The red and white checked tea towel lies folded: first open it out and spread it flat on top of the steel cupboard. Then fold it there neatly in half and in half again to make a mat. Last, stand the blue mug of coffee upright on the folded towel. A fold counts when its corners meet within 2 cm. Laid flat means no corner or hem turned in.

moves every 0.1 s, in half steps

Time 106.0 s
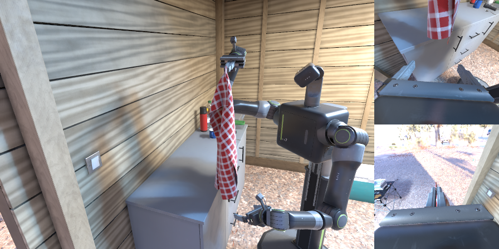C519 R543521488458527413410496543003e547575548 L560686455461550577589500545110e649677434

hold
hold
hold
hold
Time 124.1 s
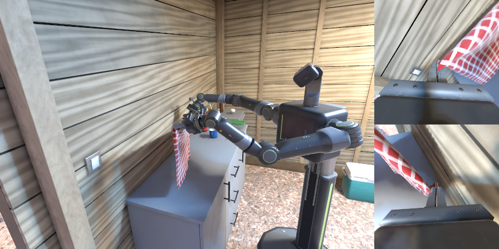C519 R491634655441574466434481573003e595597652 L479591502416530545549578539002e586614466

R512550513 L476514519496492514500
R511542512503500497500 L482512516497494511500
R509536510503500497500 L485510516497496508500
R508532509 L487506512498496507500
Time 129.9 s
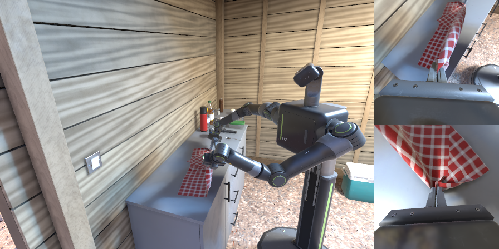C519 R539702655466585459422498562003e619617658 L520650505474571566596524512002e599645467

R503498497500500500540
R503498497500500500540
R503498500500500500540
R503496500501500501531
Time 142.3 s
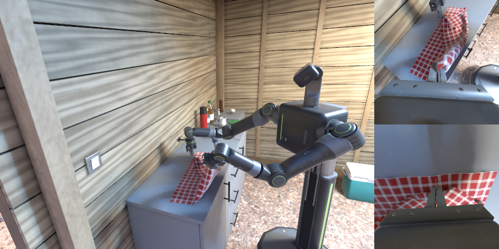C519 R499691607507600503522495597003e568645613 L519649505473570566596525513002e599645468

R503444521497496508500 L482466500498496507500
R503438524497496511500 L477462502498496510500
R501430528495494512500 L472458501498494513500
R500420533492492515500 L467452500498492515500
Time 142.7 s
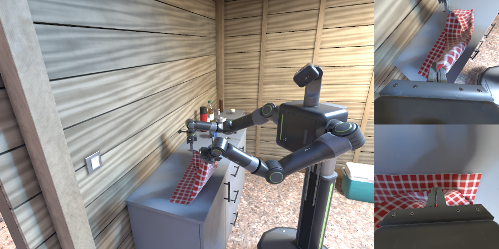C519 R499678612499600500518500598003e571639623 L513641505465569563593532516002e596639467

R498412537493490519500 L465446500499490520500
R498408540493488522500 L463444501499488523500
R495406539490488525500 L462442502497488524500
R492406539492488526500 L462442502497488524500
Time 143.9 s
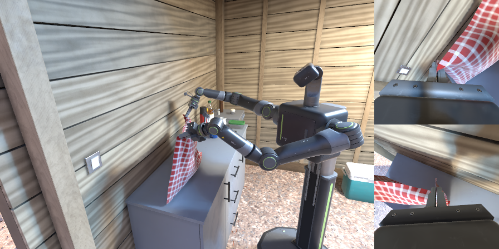C519 R490618639446582478485516598003e591591650 L484604507420539546556575535002e589623471

R490424533497494524500 L469452501500492521500
R491434529498494518500 L473458500499492517500
R493442525499494514500 L477462499501494513500
R495450521499496511500 L480466499501496510500
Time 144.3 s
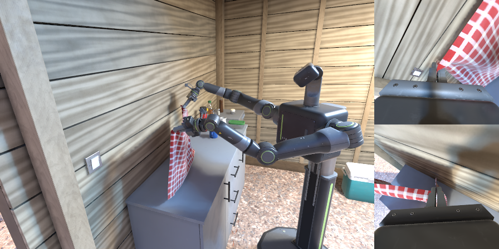C519 R487602646436573474477515596003e590588649 L477595508413528541544582537002e587617472

R496458517501498510500 L485470498500496508500
R499462514501498507500 L489474497501496507500
R501466513500500506500 L492476497501498507500
R501470510500500506500 L493480498500498506500
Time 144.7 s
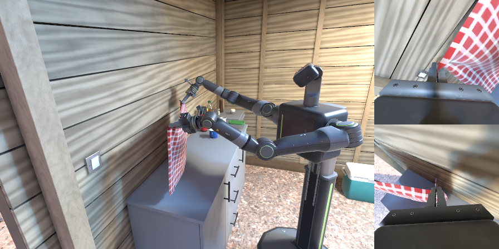C519 R485594650433569472475514596003e585589646 L473590508411523539538584538002e586611472

R501474510501500504500 L496482498
R501480510501500504500 L497486497500498503500
R504488504 L500490497
hold
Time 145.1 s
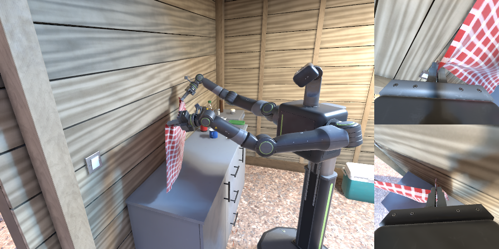C519 R483590652431567472474513596003e582589644 L471587508410521538536585539002e586607473

hold
hold
hold
hold
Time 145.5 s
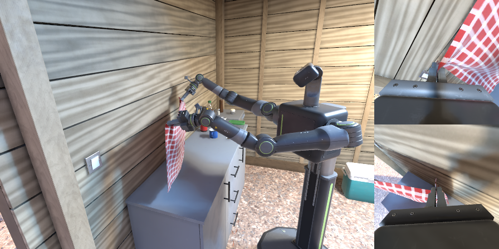C519 R483590652431567472474513596003e582589644 L471587508410521538536585539002e586607473

hold
hold
hold
hold
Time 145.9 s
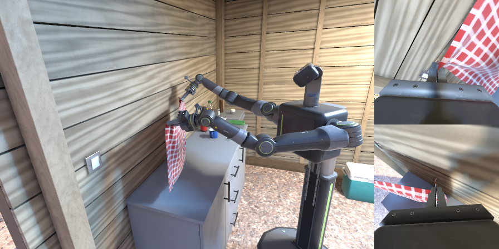C519 R483590652431567472474513596003e582589644 L471587508410521538536585539002e586607473

hold
hold
hold
hold
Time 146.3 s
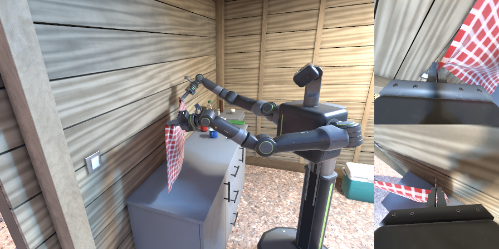C519 R483590652431567472474513596003e582589644 L471587508410521538536585539002e586607473

hold
hold
hold
hold
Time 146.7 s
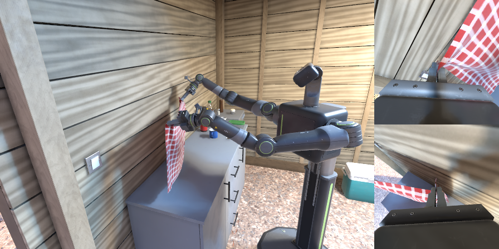C519 R483590652431567472474513596003e582589644 L471587508410521538536585539002e586607473

hold
hold
hold
hold
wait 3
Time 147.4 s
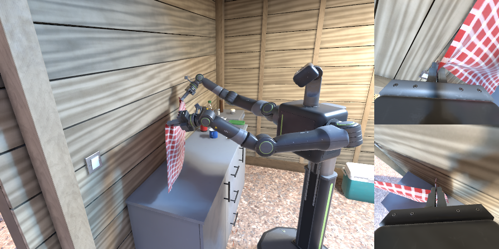C519 R483590652431567472474513596003e582589644 L471587508410521538536585539002e586607473

hold
hold
R511516501502498496500 L512514495500502494500
R516534499502498490500 L517530495499504487500
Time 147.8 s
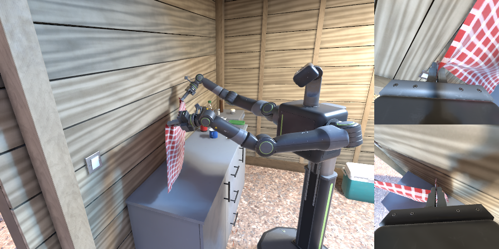C519 R484591652432568471473514595003e582589644 L471588508410523538538584538002e586607473

R521546500501498486500 L521540497498504483500
R528552499501496483500 L526544496497504481500
R540556496502496482500 L534548496495506477500
R551558497502496479500 L544552495496506474500
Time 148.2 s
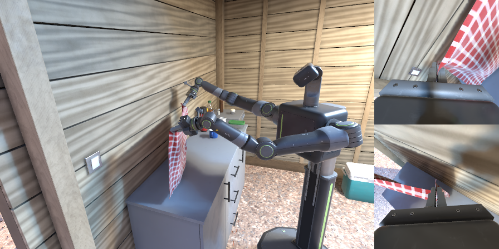C519 R487601651440574470473517595003e584591646 L474596508415534540548580536002e586611472

R562560498503494476500 L554552494498508474500
R571562495503492473500 L558554493500510473500
R573562494501492472500 L560556492500510473500
R573564494500492470500 L559556490500510473500
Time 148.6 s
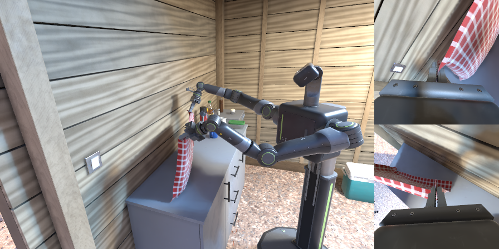C519 R500616650459585468471522593004e593587650 L487610508427552544567568531002e588620472

R573564494497492470500 L559556490503512473500
R574562495496492471500 L558556493506512473500
R574562495494490473500 L560556492507512475500
R575562494493490474500 L561554490507512475500
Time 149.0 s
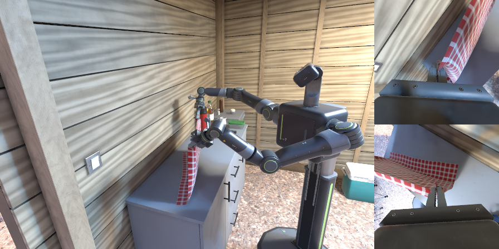C519 R514630649480590462471532590004e597584652 L499622507442563551580553526002e591629470

R575564494490490477500 L560554489507512475500
R577562495487490480500 L559554490508514476500
R577562495487492482500 L559554490508514476500
R575562497487492485490 L559554490508512476500
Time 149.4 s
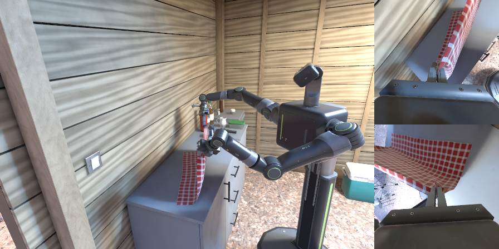C519 R527644648496587452471545584004e599583652 L510634506458569559591537521002e595637469

R575560497486492488500 L559556490508512476500
R577560495486494491500 L556558490508512479500
R577560495486494494500 L551560491508512479500
R574560495488494495500 L547564492508510479500
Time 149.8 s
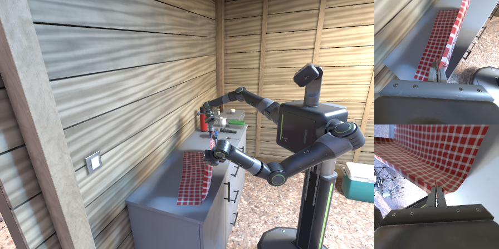C519 R541658646504581441471558576003e603585654 L522648506475570566597521514002e599645468

R572560497492494497500 L540566494508510482500
R574560498494496497500 L537568496509510483500
R574560498496496498500 L531570496507508483500
R571560498496496501500 L527572497506508486500
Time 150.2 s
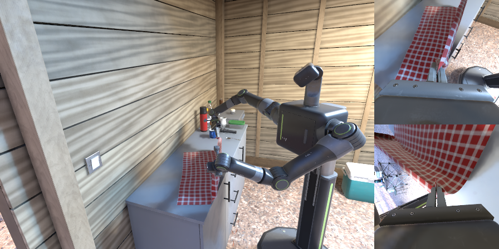C519 R555672645507576435469564571003e609591657 L529663507489569571599508508002e604651469

R571560498498498504500 L523572501505506490500
R570560496500498506500 L518572502503504492500
R567556499500500506500 L513568502503504494500
R561552499498500507500 L510564502
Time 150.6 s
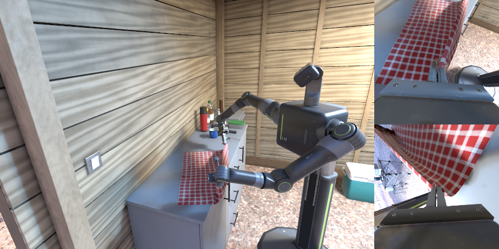C519 R567684644505574433467564569003e618597660 L532677508495568573600502505002e607655469

R555546499498500507500 L507556502
R548540500500502508500 L507550502
R543534499500502508500 L506542500
R538528501500500506500 L504536499
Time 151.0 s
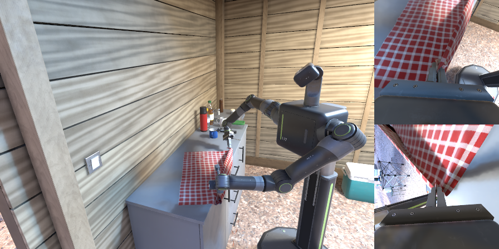C519 R578695643499572431463564567003e626603661 L533691510496567574600501504002e608657470

R534524502500500506500 L504530499
R530522503500502506500 L504524499
R527518503501502504500 L504520499
R524514503 L503518497500500503500
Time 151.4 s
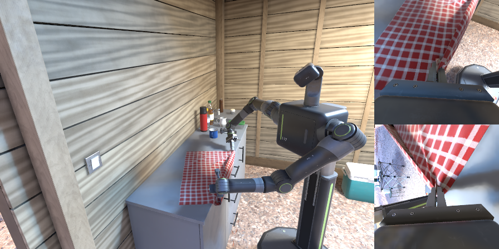C519 R583700642494571430461563567003e632607661 L533697511496567574600501504002e609657471

R517508504501500501500
L503500494
hold
hold
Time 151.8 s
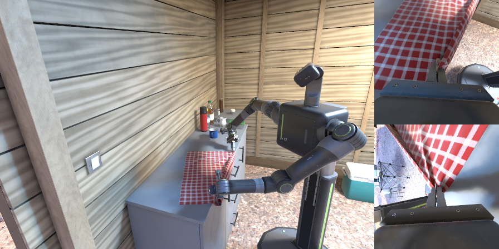C519 R584701642493570429460563567003e633609661 L533699511495568573600503504002e609657471

hold
hold
hold
R507500505504500499540
R507500505504500499540
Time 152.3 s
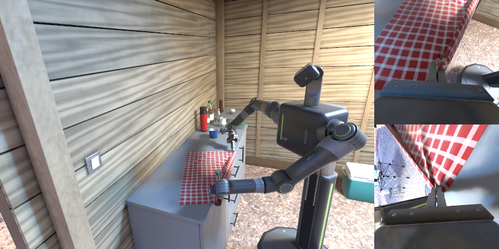C519 R584701642493571430461563567003e633608661 L533699511495568573600503504002e609657471

R507500505503498500540
R507500505501498499540
R505508506504500499540
R502516509504502499540
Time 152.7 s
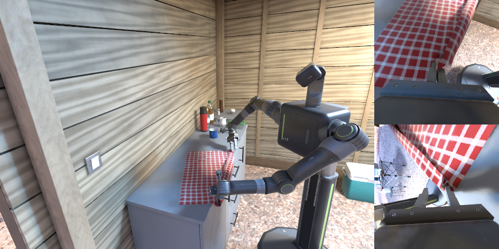C519 R585698641495570429460564566049e632607661 L534698510495567574600503504002e609657470

R501524513504502499540
R498532515506502500540
R499536517504502499540
R495508510499500499500 L495502510
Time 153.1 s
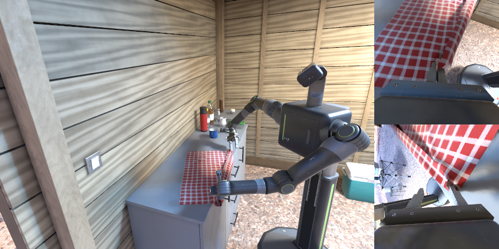C519 R585696641495570428459564565070e632606661 L534699510495567574600503504002e608656470

hold
R498518507501502499485
hold
hold
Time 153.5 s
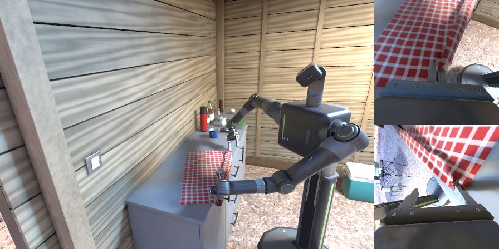C519 R584695641494570429457562565088e630602662 L534699510495567574600503504002e608657471

hold
hold
hold
hold
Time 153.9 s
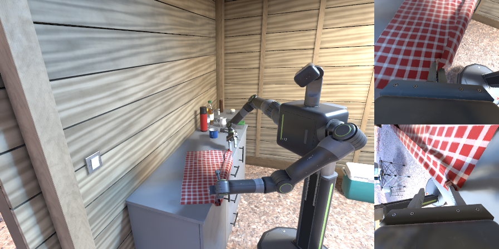C519 R583697643494570429458563565062e631603662 L533699511495567574600503504002e609657471

R481490482496502496540
R449472465493502493540
R423466445498504491540
R413470430503508492540
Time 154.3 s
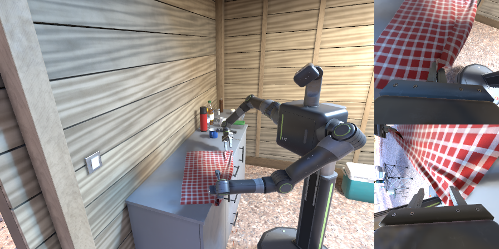C519 R570692634496569428463566565072e625602661 L533699511495568574600502504002e609657470

R411478422513512496540
R415486421525514501531
R423492427530514503500
R428496433531516504500
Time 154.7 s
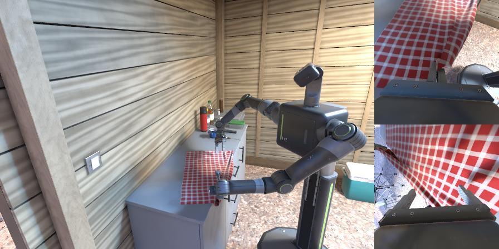C519 R551690617490581443470553580110e615600659 L533699511495567574600502504002e609657470

R432496437529516506500
R435496437528516507500
R437500439531516507500
R433504434532518509500
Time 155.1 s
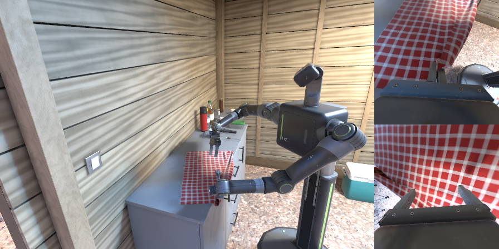C519 R536690603480591464478532592110e611617656 L533699511495568574600503504002e609657471

R429506427533522510500
R425510420535522512500
R421514412535522515500
R423514408529522511500
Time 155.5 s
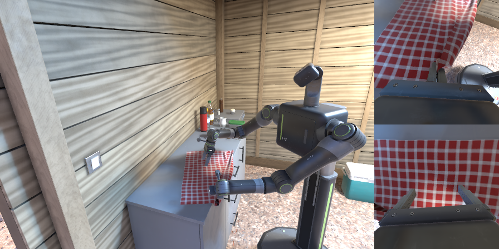C519 R520692587469594489491509599110e598655632 L533699511495568574600502504002e609657470

R425516406522520510500
R428518406514516506500
R430520407506514503500
R434520414501510499500
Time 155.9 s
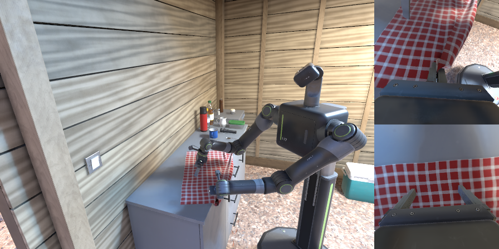C519 R501696563464593503506499600110e584670596 L533699511495567574600503504002e609658471

R443518428499506496500
R456514443499504496500
R465512456
R479508471499500499500
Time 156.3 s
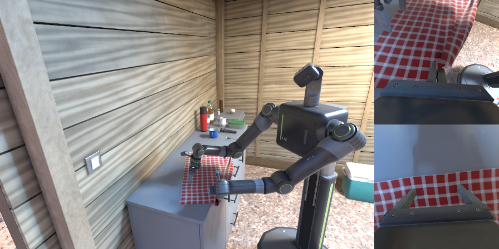C519 R491699551467594503508499600110e575666579 L533699511495567574600503504002e609658471

R494504487
R501500499
hold
hold
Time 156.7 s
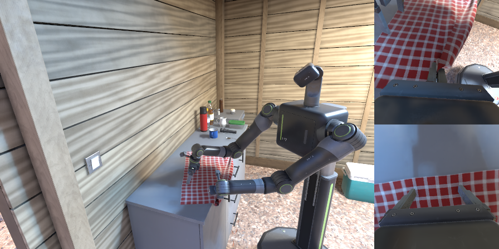C519 R490699550467594503508500600110e574665577 L533699511495567574600502504002e609658471

hold
hold
R500502500
hold
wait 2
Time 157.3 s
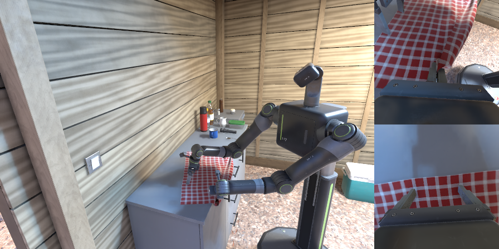C519 R490700550467595503508500600110e574665577 L533699511495567574600502504002e609658471

R509504492500500503500
R514512485
R511516488500498503500
R503516497
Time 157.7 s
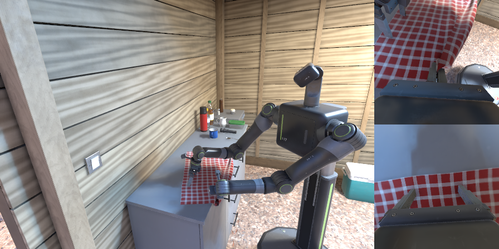C519 R491702548466594503507500600110e576667576 L533699511495567574600503504002e609658471

R494512514500502500500
R484502530500504500500
R476502546500508500500
R472502555500510500500
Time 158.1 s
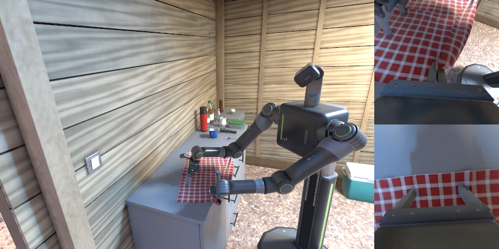C519 R488703554466594504511500599110e574665579 L533699511495567574600503504002e609657471

R467502565500512500500
R464502570501516501500
R462502572501516504500
R462502572501516507500
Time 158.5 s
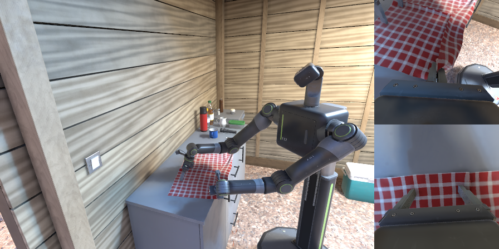C519 R480703568465593507521500598110e569660586 L533699511495567574600503504002e609657471

R462502572504518510500
R464502570504518513500
R465502569504516513500
R467502565504514510500
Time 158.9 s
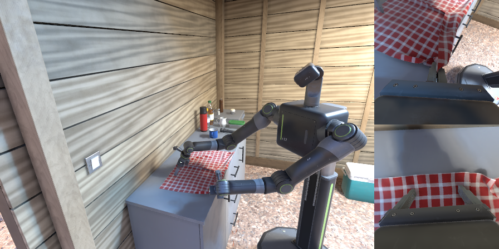C519 R471703583459590514533500594110e566655590 L533699511495567574600503504002e609657471

R473502554502510509500
R481502544504506507500
R485502535503504506500
R489502529501504504500
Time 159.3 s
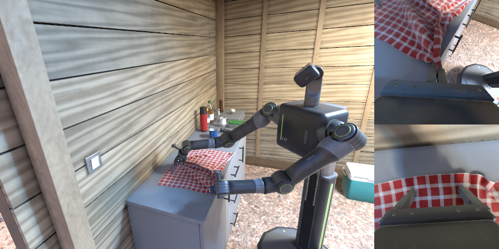C519 R465703593455587519538500592110e563651592 L533699511495567574600503504002e609657471

R495502518
hold
hold
hold
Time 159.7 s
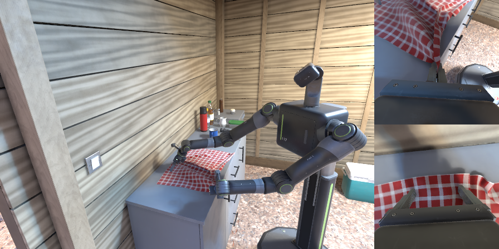C519 R464703595454587520539500592110e563650592 L533699511495567574600502504002e609657471

R530480500499500493490
R560458497498502489490
R591452496498502483460
R618462496495502477460
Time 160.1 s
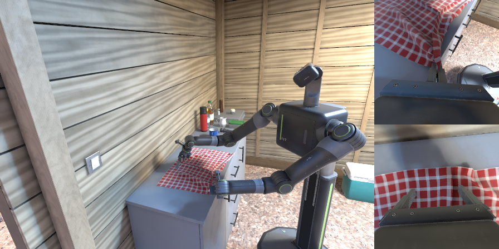C519 R479696595464591519540497591108e569654600 L533699511495567574600502504002e609658471

R631472495494500478460
R635478494495500480460
R635480494493500480460
R633480493488500478460
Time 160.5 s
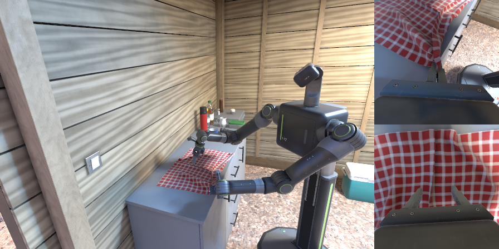C519 R508691594477596514540496592067e582659615 L533699511495567574600502504002e609658471

R632480494484502471466
R631480495481500464500
R616480495478500461500
R599482497479500462500
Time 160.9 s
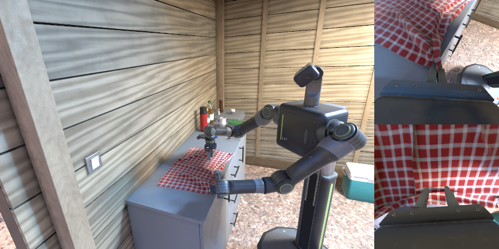C519 R534687593503600500540499592040e592652630 L533699511495567574600502504002e609657471

R580486496486500470500
R561490496491500478500
R537492496495500488500
hold
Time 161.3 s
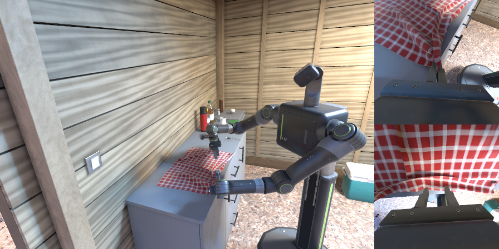C519 R544686592515599494539500592040e595648636 L533699511495567574600503504002e609657471

R504498499499500499500
hold
R505500506
R524504530499500496500
